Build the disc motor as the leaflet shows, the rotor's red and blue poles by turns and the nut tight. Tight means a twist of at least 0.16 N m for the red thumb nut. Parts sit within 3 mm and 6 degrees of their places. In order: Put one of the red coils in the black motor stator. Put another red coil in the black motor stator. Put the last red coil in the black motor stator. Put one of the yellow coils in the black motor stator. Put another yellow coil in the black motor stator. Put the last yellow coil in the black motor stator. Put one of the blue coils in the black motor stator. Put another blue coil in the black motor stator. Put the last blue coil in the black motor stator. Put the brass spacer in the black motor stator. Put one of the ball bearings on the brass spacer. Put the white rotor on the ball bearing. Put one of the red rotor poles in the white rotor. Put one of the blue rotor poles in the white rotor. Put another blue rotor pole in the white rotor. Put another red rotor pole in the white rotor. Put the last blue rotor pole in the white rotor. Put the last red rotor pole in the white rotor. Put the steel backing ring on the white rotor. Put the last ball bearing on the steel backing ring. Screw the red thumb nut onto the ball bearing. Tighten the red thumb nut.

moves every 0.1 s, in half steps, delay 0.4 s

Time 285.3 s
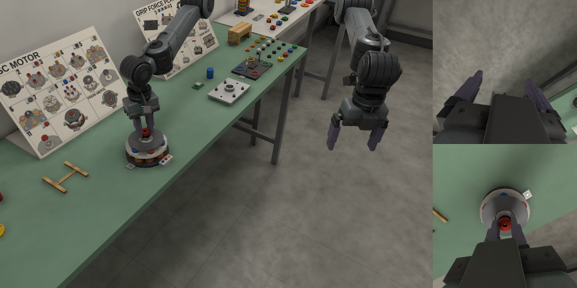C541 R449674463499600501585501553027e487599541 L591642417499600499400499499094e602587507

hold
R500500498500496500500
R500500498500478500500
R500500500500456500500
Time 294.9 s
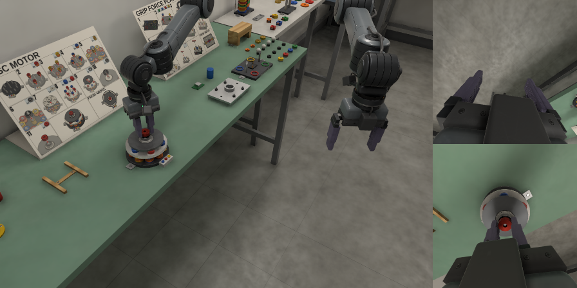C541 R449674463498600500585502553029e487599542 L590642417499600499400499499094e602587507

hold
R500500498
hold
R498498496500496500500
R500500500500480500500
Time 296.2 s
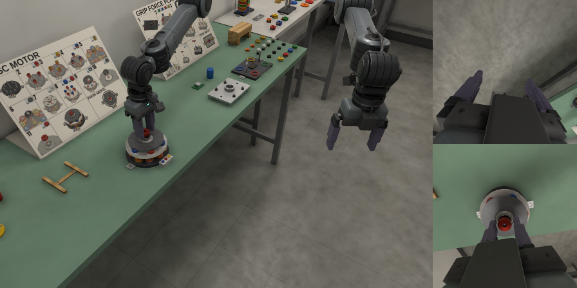C541 R449675463498600500539501592038e484599545 L591643417499600500400499499094e602587507

R500498500500404500500
R500500500500402500500e468498498
R500500500500402498500
R498498500500404498500
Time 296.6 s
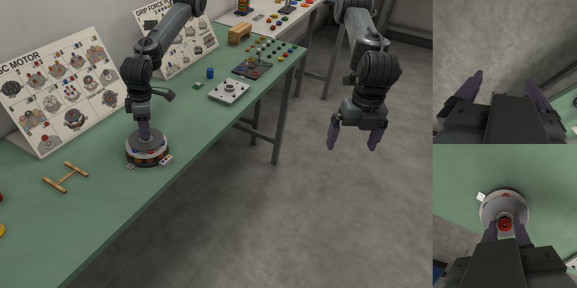C541 R449675463499600498465501594038e480599546 L590643417499600500400499499094e602587507

R500500498500404500500
R502502498500404500500
R500500500500404500500
R500500500500404498500
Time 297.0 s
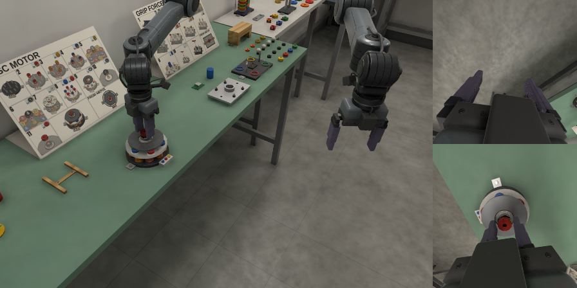C541 R449674463500600498410501544038e473598545 L590643417499600500400499499094e602587507

R500500500502402498500
R500500500500402500500
R500500498500404500500
R500502502502404500500
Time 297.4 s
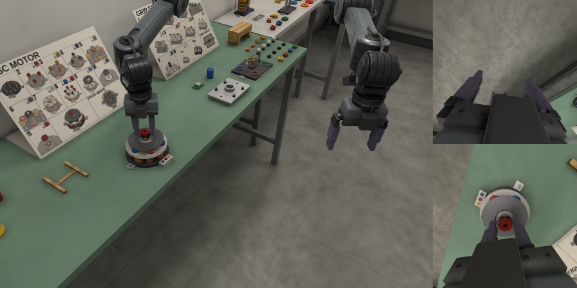C541 R450674463501600499404501471038e463596543 L591642417499600500400499499094e602587507

R500500498500404500500
R500498500500404498500
R500498500500404498500
R500500500500402500500
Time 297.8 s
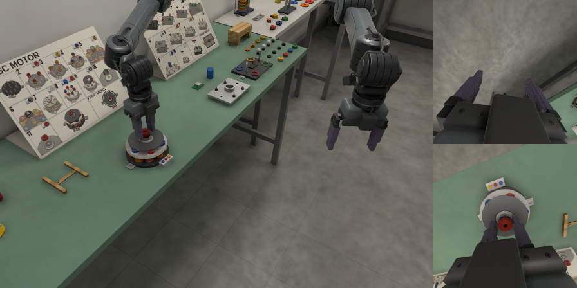C541 R450675464501600501451501413038e450591539 L590643417499600500400499499094e602587507

R500500500500402500500
R500500502500404500500e471476486
R500500500500404498500
R502500500500402498500
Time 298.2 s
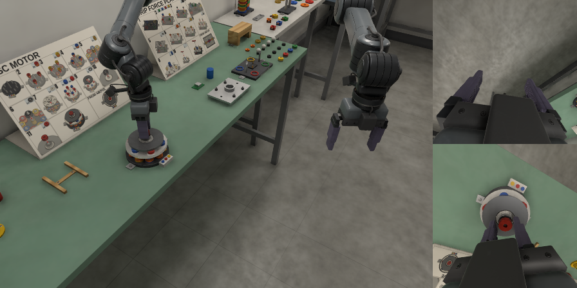C541 R450674464501600501524501403038e439585536 L590643417499600500400499499094e602587507

R500498498500402500500
R500500500500402500500
R500500500500404500500e483482485
R500500500500404500500
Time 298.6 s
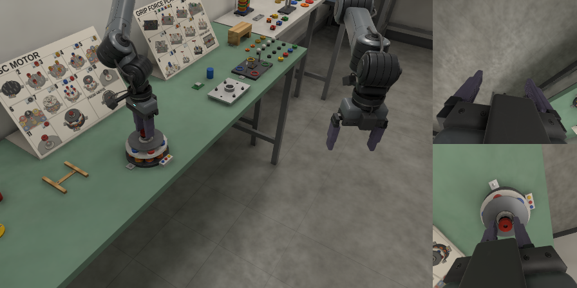C541 R450675464500600502584501445038e432579532 L591643417499600500400499499094e602587507

R500500500500402500500
R498498498500402500500
R500500500500406500500
R502502500500424498500
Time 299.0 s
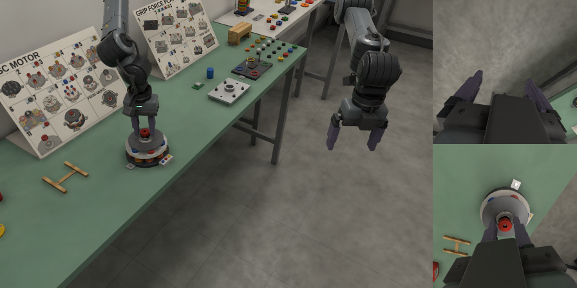C541 R449675464498600501598502517038e428574528 L590643417499600500400499499094e602587507

R500500500500446498500
R500500500500470500500
R500500500
hold
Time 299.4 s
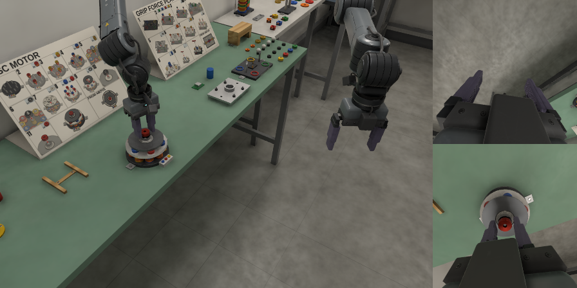C541 R449675464498600500562502578038e425569524 L590642417499600500400499499094e602587507

hold
hold
R500498498500500500486
hold
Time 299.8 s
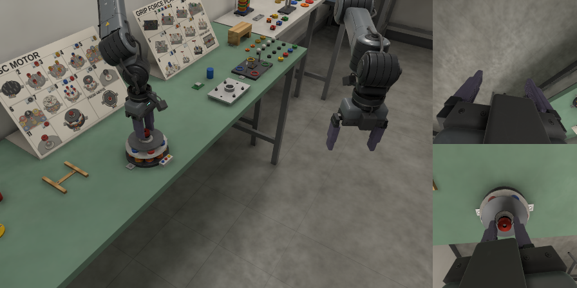C541 R449675463498600499546501589038e424568524 L591643417499600500400499499094e602587507

hold
hold
hold
hold
R500500500500504500500
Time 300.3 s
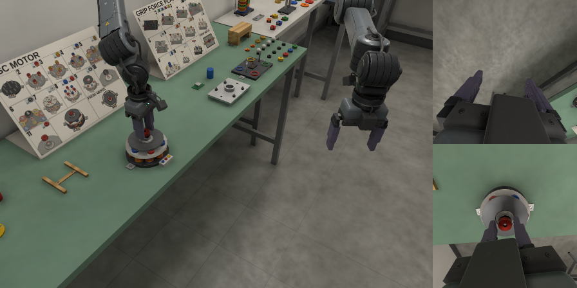C541 R449674463498600499546501589038e424568524 L590643417499600500400499499094e602587507

R500500500500522500493e506510508
R500500500500542500504
R498500500500566500500
R498502500500586500500
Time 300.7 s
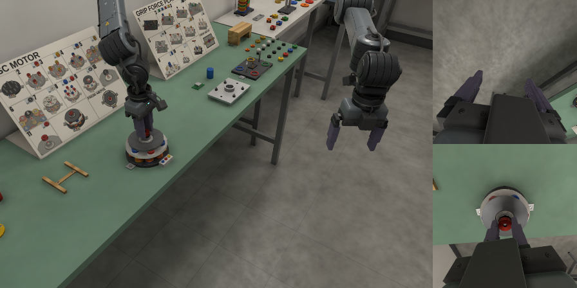C541 R449674463498600499547501588029e424568524 L590643417499600500400499499094e602587507

R498502500500594500500
R498502502500596500500
R498500502500596500500e519526519
R498500502500594500500
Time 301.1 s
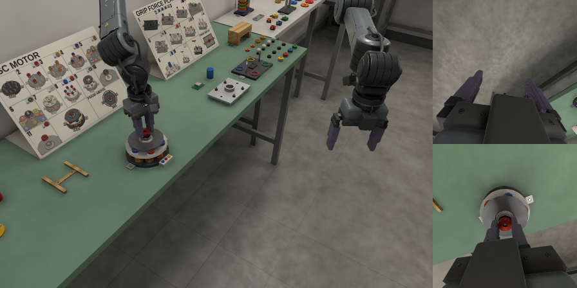C541 R449674463498600500583501556029e426572526 L591642417499600500400499499094e602587507

R498500502500594500500
R500500502500596500500
R500502502500596500500e529526516
R500502502502594500500
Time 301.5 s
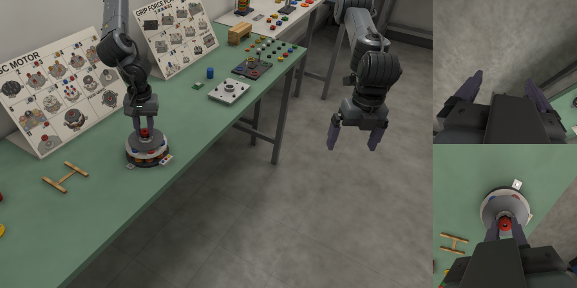C541 R449674463499600501599501486029e430577530 L591642417499600500400499499094e602587507

R500502502500594500500
R500500502500596500500
R500500500500596498500e539528516
R500500500500594498500
